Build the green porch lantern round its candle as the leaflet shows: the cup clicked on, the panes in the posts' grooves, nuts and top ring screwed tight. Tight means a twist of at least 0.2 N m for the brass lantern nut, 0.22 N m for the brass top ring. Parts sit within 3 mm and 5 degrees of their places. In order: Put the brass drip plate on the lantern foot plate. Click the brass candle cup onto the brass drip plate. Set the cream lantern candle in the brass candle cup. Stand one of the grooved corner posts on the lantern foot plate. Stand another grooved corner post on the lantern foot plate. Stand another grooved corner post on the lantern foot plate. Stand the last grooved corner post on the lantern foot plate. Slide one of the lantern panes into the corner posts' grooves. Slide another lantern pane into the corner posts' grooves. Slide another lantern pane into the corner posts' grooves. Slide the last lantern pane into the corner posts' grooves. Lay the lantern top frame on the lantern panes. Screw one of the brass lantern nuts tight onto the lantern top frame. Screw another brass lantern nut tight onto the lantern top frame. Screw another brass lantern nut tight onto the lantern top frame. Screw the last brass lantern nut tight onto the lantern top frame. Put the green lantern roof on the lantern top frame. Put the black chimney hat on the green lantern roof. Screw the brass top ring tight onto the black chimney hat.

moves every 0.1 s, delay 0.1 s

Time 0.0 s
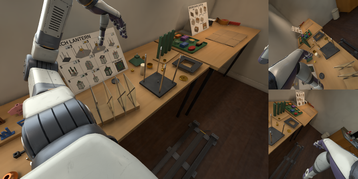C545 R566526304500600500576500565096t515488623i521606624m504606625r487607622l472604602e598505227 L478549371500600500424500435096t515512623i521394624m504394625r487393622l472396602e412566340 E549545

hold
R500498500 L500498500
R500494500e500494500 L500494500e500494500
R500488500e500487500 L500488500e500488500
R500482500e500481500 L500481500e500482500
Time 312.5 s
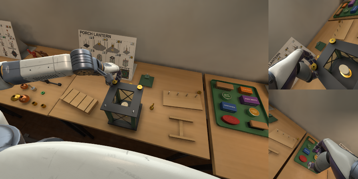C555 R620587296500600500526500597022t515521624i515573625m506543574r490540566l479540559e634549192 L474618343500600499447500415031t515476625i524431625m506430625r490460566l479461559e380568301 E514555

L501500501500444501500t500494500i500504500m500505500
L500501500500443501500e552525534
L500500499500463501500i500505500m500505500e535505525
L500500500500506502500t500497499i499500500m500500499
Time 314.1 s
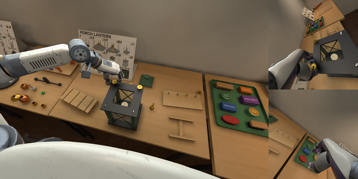C555 R620588296500600500526500597022t515521624i515573625m506543574r490540566l479540559e634549192 L474618343499600500400499496017t517468624i523436625m506436625r490459558l478459552e382565304 E514555

L501500502499557499500l500499499e534508533
L502499502500558499500t498490497r500498499
L502499501500559500500t498487496i500504499m500506497
L502499501499558500500e544499532
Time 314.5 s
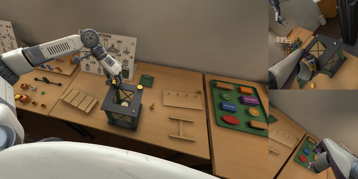C555 R620587296500600500526500597022t515521624i515573625m506543574r490540566l479540559e634549192 L474618343500600500420499560018t517469624i523437624m506436625r490458556l478458551e392567313 E514555

L502499501499558500500t499494499i500502500m500503499
L503499500499556500500t500501500i500499500m500499500r500501500e541490525
L503499499499526500500t500503500i499497500m500497500e518487512
L502499499499482500500t499504500i500496500m500496500
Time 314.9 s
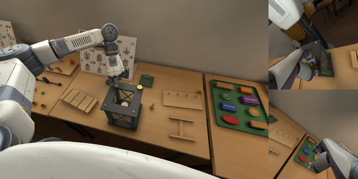C555 R620587296500600500526500597022t515521624i515573625m506543574r490540566l479540559e634549192 L474618344500600501489499599019t518470624i524437625m507435624r490458556l478458551e408566324 E514555

L500500499500454500500i500497500
L498500499500445499500i500499500
L499499500500443499500t500501500r500501502l500501501
L500499500500442499500t499502500i500499500
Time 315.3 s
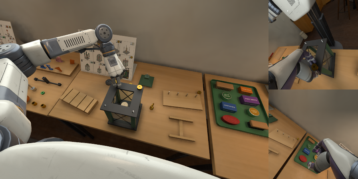C555 R620587296500600500526500597022t515521624i515573625m506543574r490540566l479540559e634549192 L474618343499600500445499584026t517473624i523433625m507432624r490458556l478458551e399565319 E514555

L501499500500443499500i500498501m500499501r500501506l501502505e462490468
L501499500500445499500t498502500r500501504l501501503
L500499500500450499500l501502504
L500500499500455499500i500499500r500500502l500501504
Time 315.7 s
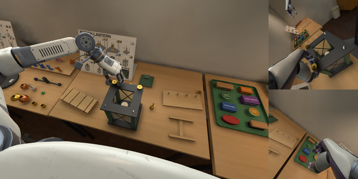C555 R620587296500600500526500597022t515521624i515573625m506543574r490540566l479540559e634549192 L474618344499600500400499509030t516475624i523431625m507430625r490460561l479460555e381561305 E514555

L501500499501458499500r500500502
L501500499500459500500r500500502
L501500499500460500500r500500502l500500502e497509494
L500500500500459500500r500500502e502518498
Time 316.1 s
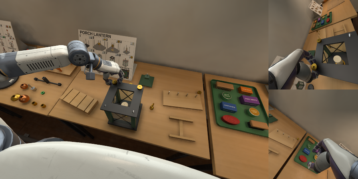C555 R620587296500600500526500597022t515521624i515573625m506543574r490540566l479540559e634549192 L474618343499600499413499451030t515476624i523430625m507430625r490460564l478461559e377562300 E514555

L500500501501456500500
L500499501501452500500r500500501
L501500501500448500500
L501500501500445500500
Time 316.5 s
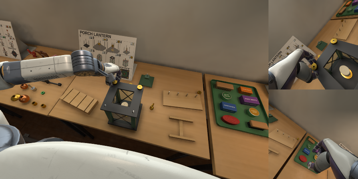C555 R620587296500600500526500597022t515521624i515573625m506543574r490540566l479540559e634549192 L474618343500600500451500413030t515476624i523430625m507430625r490460565l478461560e381567302 E514555

L501500501500459501500e533517527
hold
L499500500500495502500
hold
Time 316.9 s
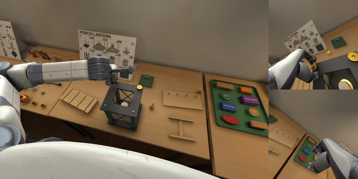C555 R619588296500600500526500597022t515521624i515573625m506543574r490540566l479540559e634549192 L474618343501600500504500400030t515476624i523430625m507430625r490460566l478461560e391574311 E514555

hold
L501500501500478500500t500496500i500505500m500505500
L501500500500463500500e534511522
L502501500500490500500t500496500i500505500m500505500e510494510
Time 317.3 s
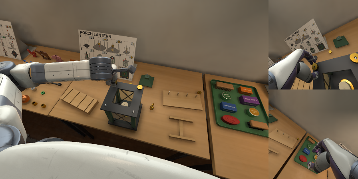C555 R620587296500600500526500597022t515521624i515573625m506543574r490540566l479540559e634549192 L474618344500600500516500401029t515475624i523431625m507431625r490460566l478461560e395576313 E514555

L501501501500529501500t500497500i500503500
L498500499499551500500t500497499i500502499m500503499l501500499
L497499498500556500500t500491498i500504499m500505498r500499498l501499498
L498499499500555499500t500485496i499507498m499508497r500500497l501500497
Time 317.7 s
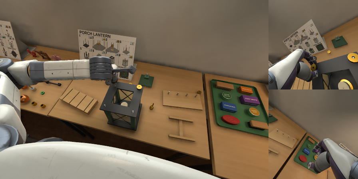C555 R620587296500600500526500597022t515521624i515573625m506543574r490540566l479540559e634549192 L474618344499600499486499401021t516472624i524436625m507436625r490460566l479461560e386569308 E514555

L500500500500552499500i499509498l501500497
L501499500500548499500i498510497m499508497r500500497l501500497
L500499500500546499500t500488497i499508498r500500497
L500499500500543498500t500490497i499506498m501506498l500500498
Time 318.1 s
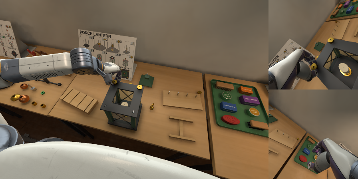C555 R620587296500600500526500597022t515521624i515573625m506543574r490540566l479540559e634549192 L474618343498600499424498435017t515469624i524437625m505437625r491460562l480461556e378563300 E514555

L500499500500542498500t500491498m501505499r499500497l500500498
L500499500500542499500t500493498i499504499m501504499l500500498
L500499500500545500500t500495499i499503499m500503499r500499497l500499498
L500500500500550500500t500496499
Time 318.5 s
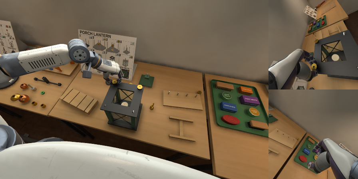C555 R620587296500600500526500597022t515521624i515573625m506543574r490540566l479540559e634549192 L474618343500600500402499483018t515470624i524437625m506437626r490460559l479461554e379563302 E514555

L501500500500555499500t499498500i499502500m500502499r500498500l500499499e529507529
L501500500500557499500l500499501
L500500500500557500500i500503499r499499502
L500500500500557500500i500502499l500500502e541500531
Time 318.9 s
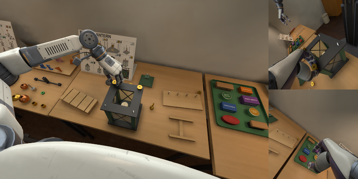C555 R620588296500600500526500597022t515521624i515573625m506543574r490540566l479540559e634549192 L474618343500600500416500555019t516471624i523436626m506437625r490458558l479459553e390566312 E514555

L500500500500557501500t500498499m500501499l500500501
L500500500500557501500t500499500i499500500m500501500r500500499l500500499e542494526
L500500500500541501500t500502500i500498500m500498500e529488518
L500499500501499501500t499504500i500495500m500496500
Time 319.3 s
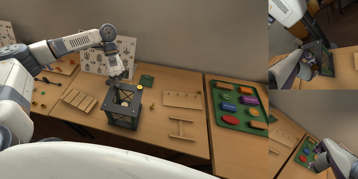C555 R620587296500600500526500597022t515521624i515573625m506543574r490540566l479540559e634549192 L474618343501600499490501599021t516472625i523436625m506437625r490458559l478459553e409564325 E514555

L499500500501462501500t499505500i500493500m500493500r500500501l501501501
L498501499500445500500r500500503l500500502
L498501500500442500500t500501500i500498500m500497500r500500504l500500502
L499500500500442500500r500500504l500500502e458496469
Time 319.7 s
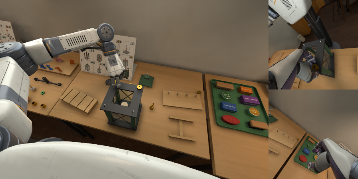C555 R620587296500600500526500597022t515521624i515573625m506543574r490540566l479540559e634549192 L474618343500600500453500588031t515477625i523430625m506431625r490458560l478460554e401565321 E514555

L500500500500442500500r500500502
L500500500500444500500r500500502l500500502
L500500500501446499500r500500502
L500500500501451499500l500500502e478488477
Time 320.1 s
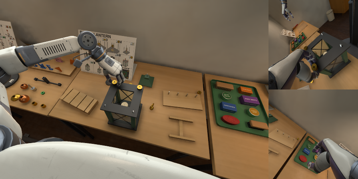C555 R620588296500600500526500597022t515521624i515573625m506543574r490540566l479540559e634549192 L474618344499600499402499518031t515476625i524430625m506430625r490459564l478460557e382562306 E514555

L500500499501456499500
L501499499500458500500r500501501
L501499499500459500500e494508491
L501500499501460500500r500501501l501501501e498516495
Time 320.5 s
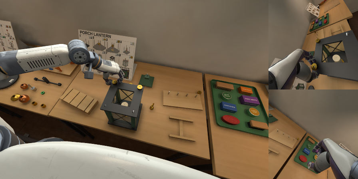C555 R620587296500600500526500597022t515521624i515573625m506543574r490540566l479540559e634549192 L474618343499600499407499463031t515476625i524430625m506430625r490459565l478460558e378559301 E514555

L500500500501457500500
L500500501501453500500
L501500501501450500500
L501500501500446500500l500500501
